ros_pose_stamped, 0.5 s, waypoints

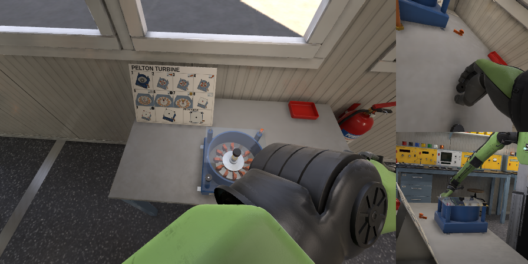R -42 -639 14, 0 0 -100, 97 -23 0, 35, tips 15 24 124, 23 74 125, 6 74 125, -10 40 64. Base. Head -37 57. Camera 105 -42 768, 43 -33 -84, -61 -80 0
pose: {position: {x: -0.0418, y: -0.6388, z: 0.0145}, orientation: {x: 0.784, y: 0.621, z: -0.001, w: 0.002}}
gripper: {position: 0.0354}
thumb: {thumb_x: 0.0152, thumb_y: 0.0236, thumb_z: 0.1240}
index: {index_x: 0.0233, index_y: 0.0736, index_z: 0.1252}
middle: {middle_x: 0.0061, middle_y: 0.0745, middle_z: 0.1253}
ring: {ring_x: -0.0098, ring_y: 0.0399, ring_z: 0.0644}
base: {forward: 0.0000, left: 0.0000, turn_left: 0.000}
head: {pan: -0.651, tilt: 1.000}

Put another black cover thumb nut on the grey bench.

pose: {position: {x: -0.0418, y: -0.6392, z: 0.0251}, orientation: {x: 0.784, y: 0.621, z: -0.001, w: 0.002}}
gripper: {position: 0.0450}
thumb: {thumb_x: 0.0145, thumb_y: 0.0175, thumb_z: 0.1250}
index: {index_x: 0.0240, index_y: 0.0770, index_z: 0.1248}
middle: {middle_x: 0.0063, middle_y: 0.0767, middle_z: 0.1259}
ring: {ring_x: -0.0098, ring_y: 0.0402, ring_z: 0.0659}
base: {forward: -0.0001, left: 0.0000, turn_left: -0.001}
